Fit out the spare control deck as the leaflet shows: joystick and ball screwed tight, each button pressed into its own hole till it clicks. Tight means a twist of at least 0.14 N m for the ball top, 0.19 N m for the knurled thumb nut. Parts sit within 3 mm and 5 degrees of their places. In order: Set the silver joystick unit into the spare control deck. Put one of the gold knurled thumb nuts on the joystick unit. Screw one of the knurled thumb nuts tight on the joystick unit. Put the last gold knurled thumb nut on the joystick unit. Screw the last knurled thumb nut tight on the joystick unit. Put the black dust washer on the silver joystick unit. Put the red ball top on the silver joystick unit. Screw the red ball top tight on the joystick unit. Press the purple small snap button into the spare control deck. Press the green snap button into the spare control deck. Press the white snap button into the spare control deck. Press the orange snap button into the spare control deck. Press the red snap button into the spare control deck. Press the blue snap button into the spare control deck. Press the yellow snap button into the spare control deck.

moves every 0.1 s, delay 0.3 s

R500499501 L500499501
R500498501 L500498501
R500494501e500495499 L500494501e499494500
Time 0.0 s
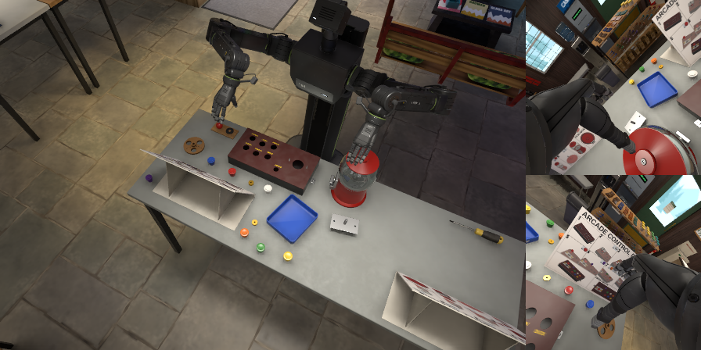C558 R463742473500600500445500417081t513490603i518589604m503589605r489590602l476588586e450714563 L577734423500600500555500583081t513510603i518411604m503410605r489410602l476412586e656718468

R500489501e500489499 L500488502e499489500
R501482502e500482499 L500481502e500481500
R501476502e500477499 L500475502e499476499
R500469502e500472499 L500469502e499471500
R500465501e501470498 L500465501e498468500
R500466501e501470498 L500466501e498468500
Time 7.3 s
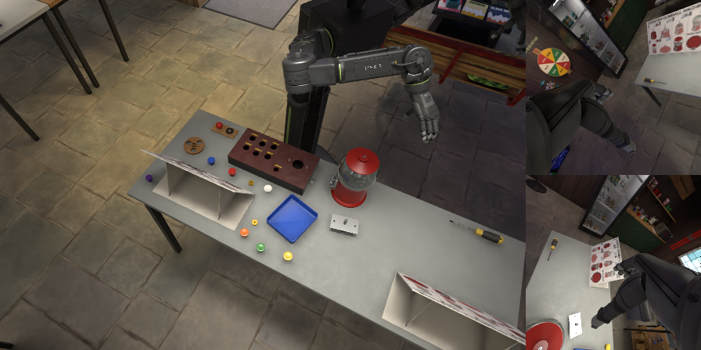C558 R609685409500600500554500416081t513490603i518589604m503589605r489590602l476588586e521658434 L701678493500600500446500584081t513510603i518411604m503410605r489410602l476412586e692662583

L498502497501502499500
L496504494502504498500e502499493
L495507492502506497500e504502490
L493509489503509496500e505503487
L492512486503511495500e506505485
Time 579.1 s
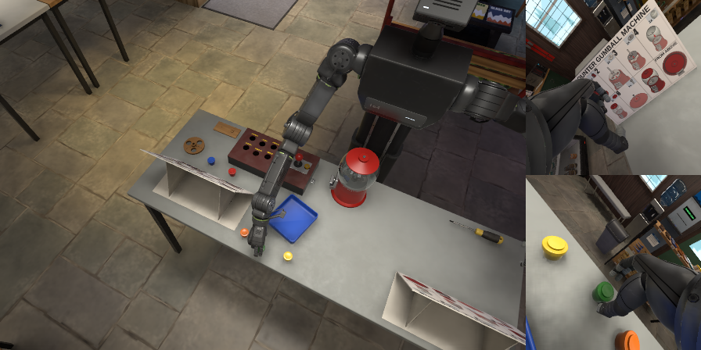C558 R494814366499600497478497403052t513507604i520572605m505572605r492534555l482533550e528740450 L701757338500600500546500589033t513492592i513430593m505463562r492466555l482467550e723709431

Rt500504500i500495500m500495500
Rt500504500i500495500m500495500
Rt500504500i500494500m500495500
Rt500504500i500494500m500495500
Rt500504500i500494500m500495500
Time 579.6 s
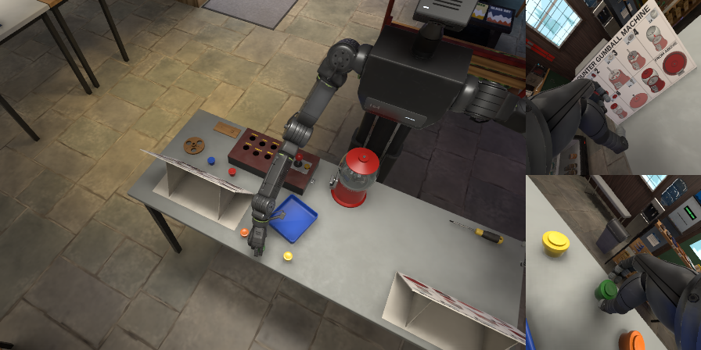C558 R494816365499600497478497403038t513514604i520565606m505565605r492534555l482533550e528740448 L701757338500600500546500589033t513492592i513430593m505463562r492466555l482467550e723709431

Rt500499500i500499500m500497500
Rt500505499i499497499m500499499
Rt501510498i499496499m500497499r500500498l500500498
Rt501514497i499494498m500496498
Rr500500497
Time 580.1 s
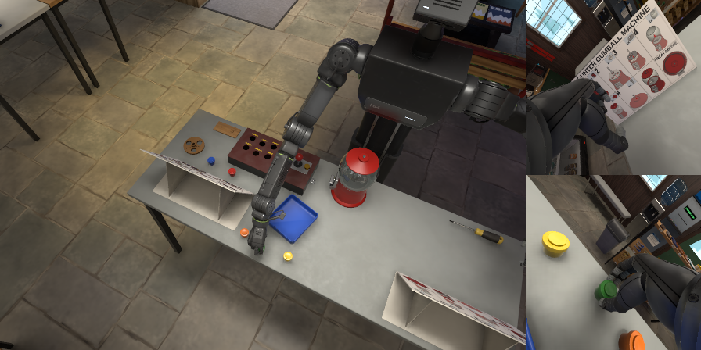C558 R494816365499600497477497403031t513516605i520559606m505559606r492534555l482533550e528740448 L701757338500600500546500589033t513492592i513430593m505463562r492466555l482467550e723709431

Rt501513497i499493498m500494498l500500498
R500499502r500500498
Rr500500498l501500498
hold
Rr500500498l500500498
hold
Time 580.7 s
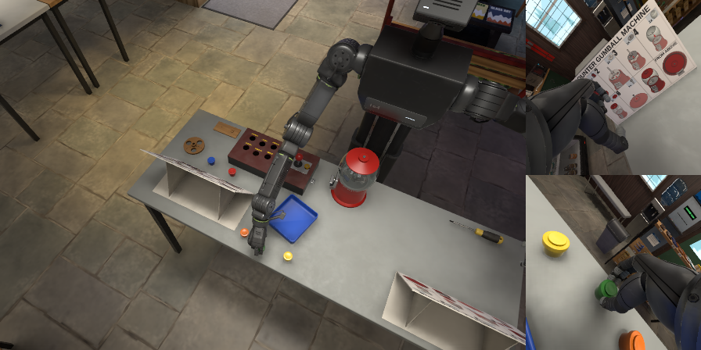C558 R494816366499600497478497403028t513518604i520559605m505559605r492534552l482533547e528740449 L701757338500600500546500589033t513492592i513430593m505463562r492466555l482467550e723709431

Rr500500498l500500498
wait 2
R499496501t500512498r499501499l500501499
R499492501
R499486501
R499479501
R501473503t501513497r500501499l500501500
